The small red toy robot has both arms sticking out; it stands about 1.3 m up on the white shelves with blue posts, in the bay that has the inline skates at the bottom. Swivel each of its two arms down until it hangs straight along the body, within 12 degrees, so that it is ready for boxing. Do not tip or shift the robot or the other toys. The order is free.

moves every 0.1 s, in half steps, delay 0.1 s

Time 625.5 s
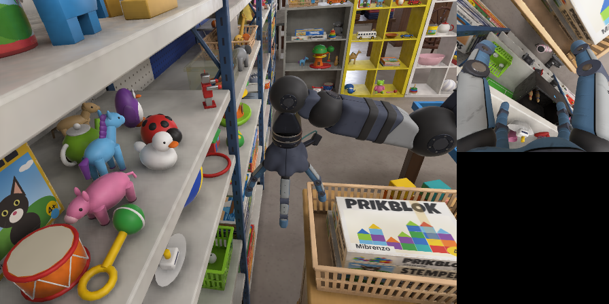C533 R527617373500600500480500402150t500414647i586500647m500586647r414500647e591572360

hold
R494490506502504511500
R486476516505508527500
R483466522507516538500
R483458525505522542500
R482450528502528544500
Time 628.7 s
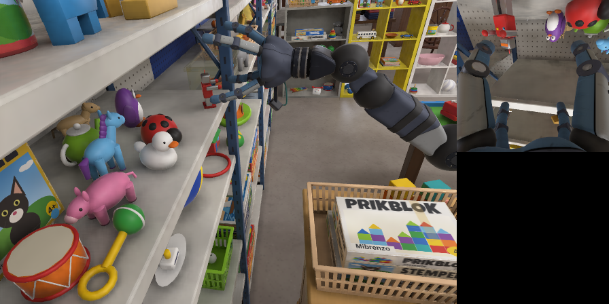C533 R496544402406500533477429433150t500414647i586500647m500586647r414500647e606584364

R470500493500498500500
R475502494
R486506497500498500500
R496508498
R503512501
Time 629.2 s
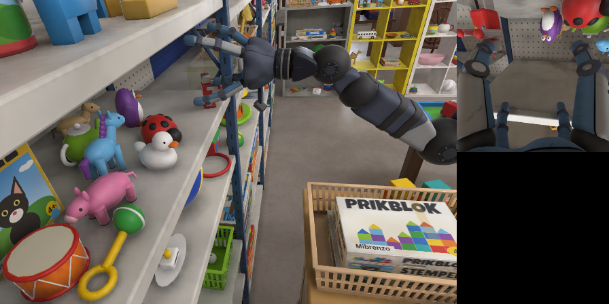C533 R489544400405500531479429433150t500414647i586500647m500586647r414500647e601581364

R501512502
R501514502
R503514501
R502514499
R500514500
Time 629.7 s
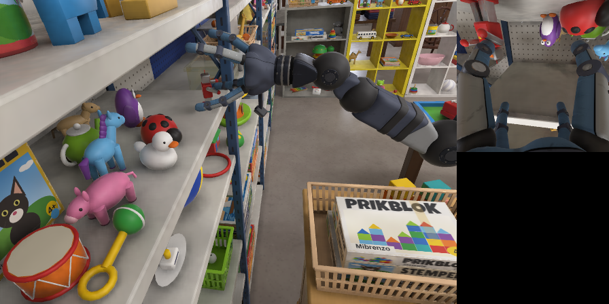C533 R489547401405500531478429433150t500414647i586500647m500586647r414500647e603582364

R497512499
R497512499
R497512499
R497512499
R497512499
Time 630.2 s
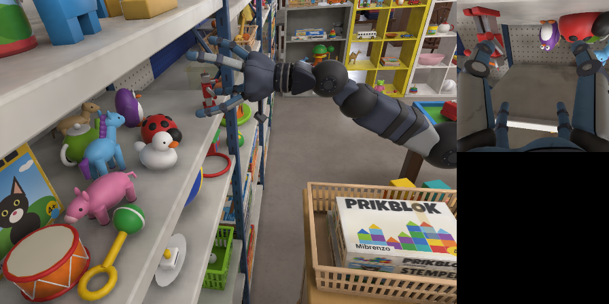C533 R489551401405500531478429433150t500414647i586500647m500586647r414500647e604583363

R497512499
R497510499
R497510499
R497510499
R494508499
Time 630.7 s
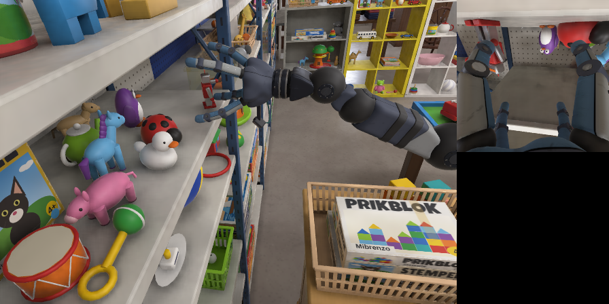C533 R488554400405500531478429433150t500414647i586500647m500586647r414500647e605584363

R497506499500498500500
R503504501
R514502503500502500500
R522498505
R536488513500504500500
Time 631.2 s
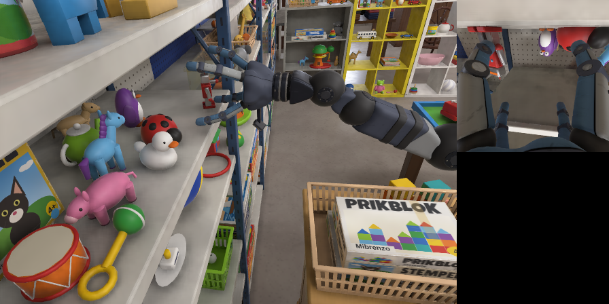C533 R488556401405500531478429433150t500414647i586500647m500586647r414500647e606584363

R543478523500506500500
R536476534500508500500
R524476542500508500500
R513482527
R503494508500502500500
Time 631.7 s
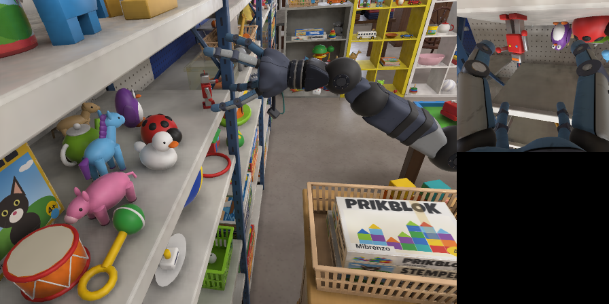C533 R498550408407500536475429434150t500414647i586500647m500586647r414500647e609586365

R500500500
hold
hold
hold
R489484509
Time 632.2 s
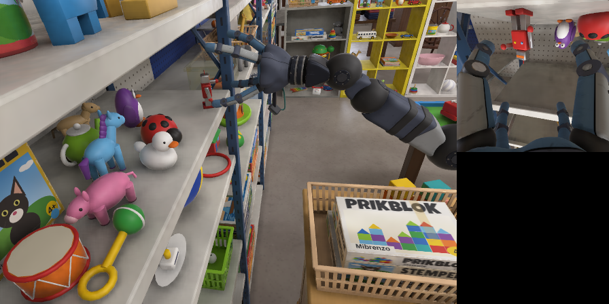C533 R498550409407500537474429435150t500414647i586500647m500586647r414500647e609586365

R477470519500502500500
R470470519
R470480512
R472488508
R472494504500498500500
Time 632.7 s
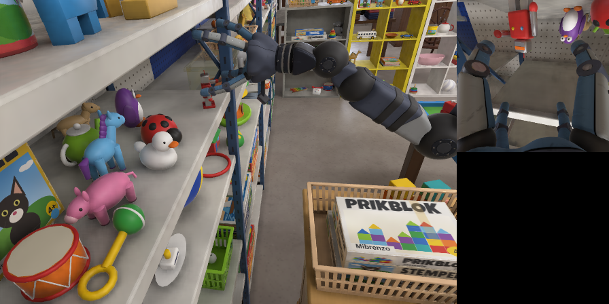C533 R491544413407500538474429435150t500414647i586500647m500586647r414500647e602581368

R471500499
R476502496500498500500
R488506496
R497508499
R500512500
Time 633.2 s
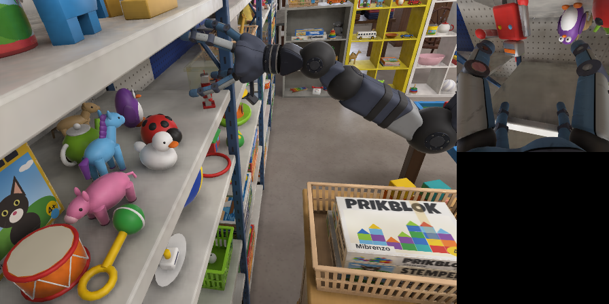C533 R486544413407500536475429434150t500414647i586500647m500586647r414500647e598577369

R501512502
R503514501
R503514501
R500514500
R500512500
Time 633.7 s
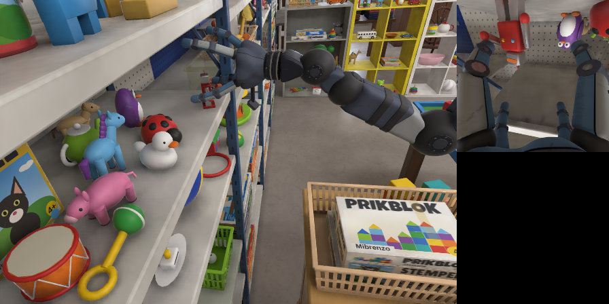C533 R486548413407500536474429434150t500414647i586500647m500586647r414500647e600579368

R500512500
R497514499
R497514499
R497512499
R497510499
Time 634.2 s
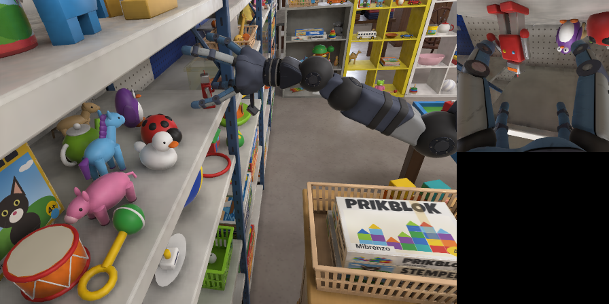C533 R486551413407500536474429434150t500414647i586500647m500586647r414500647e601579368

R496510500
R496512500
R497510499
R496510498
R497510499
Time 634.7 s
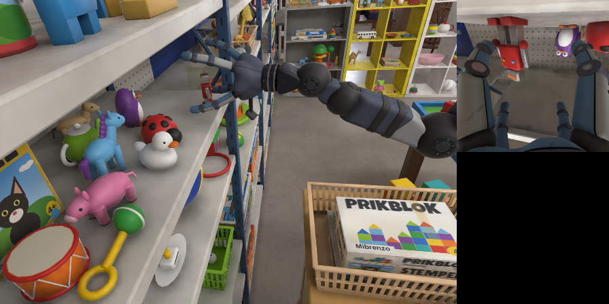C533 R485554413407500536474429434150t500414647i586500647m500586647r414500647e601580368

R497506499
R503504501
R513500501
R525498503
R539488501500502500500
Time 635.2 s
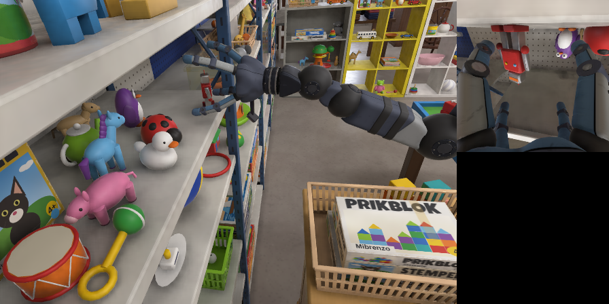C533 R486555413407500536475429434150t500414647i586500647m500586647r414500647e602581367

R549480495
R545474481
R534474471
R518484479500498500500
R506496494
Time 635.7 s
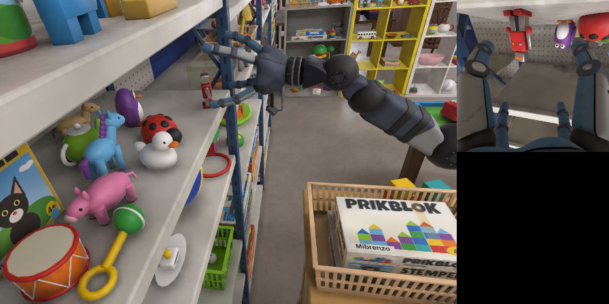C533 R497550408407500537474429434150t500414647i586500647m500586647r414500647e608585365

hold
R500500500
hold
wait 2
R490504485501498497500
R480508472500494496500
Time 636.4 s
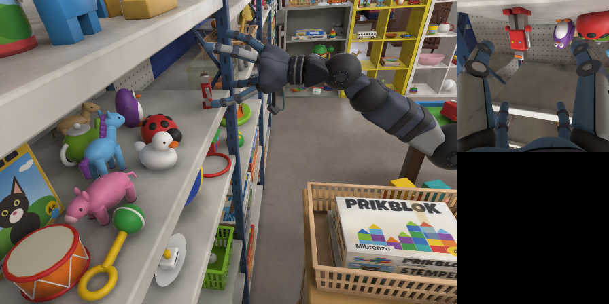C533 R497550408407500536474429434150t500414647i586500647m500586647r414500647e608586365

R473508472498494497500
R472508478497494495500
R472506482
R473508487500496496500
R476504492500496496500
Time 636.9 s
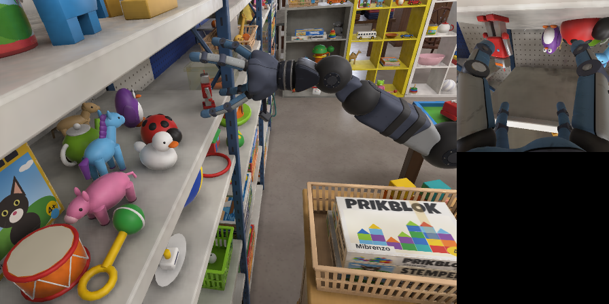C533 R490552401405504531475429434150t500414647i586500647m500586647r414500647e605583364

R479502497498498497500
R486506497
R494504499
R498506501
R498504501501500497500
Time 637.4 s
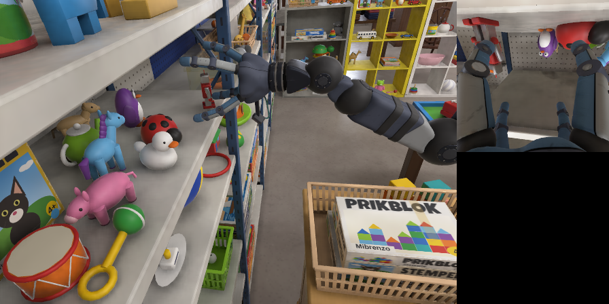C533 R486553400405507530474429434150t500414647i586500647m500586647r414500647e602581364

R498504501
R498504501
R500506500
R499506498499500498500
R499506498
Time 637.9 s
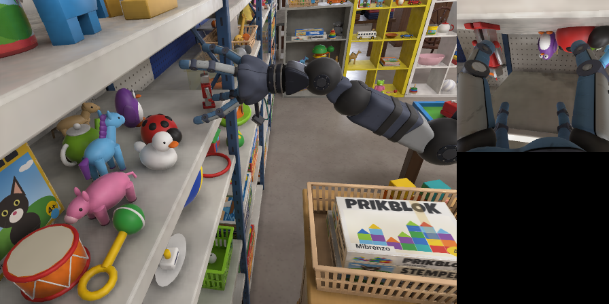C533 R486555401405508530473430434150t500414647i586500647m500586647r414500647e601581364

R501504502
R511502502
R524496504500502500500
R539488509501504502500
R547480518500506504500
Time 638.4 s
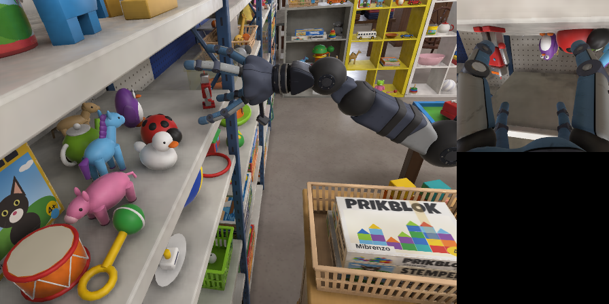C533 R489555401405508531472430435150t500414647i586500647m500586647r414500647e603582364

R540476534502508506500
R526476541503508505500
R512486530
R504494510
hold
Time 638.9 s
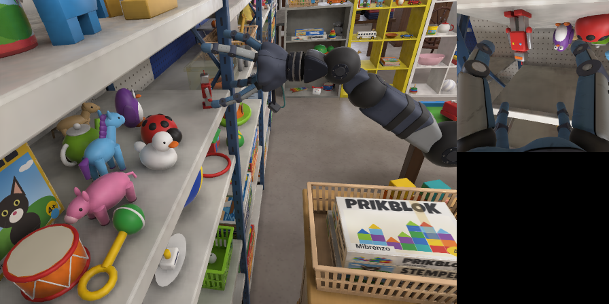C533 R497549409407505536471430435150t500414647i586500647m500586647r414500647e607584366

hold
hold
R519500488
R539500475
R549500469498498501500
R549496469
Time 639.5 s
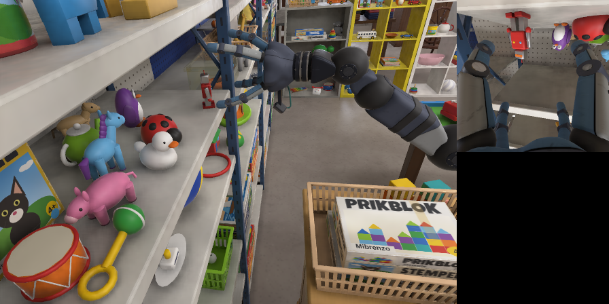C533 R501549406407505536471430435150t500414647i586500647m500586647r414500647e610587364

R547498470501498502500
R541498472
R525500484
R507500496
hold
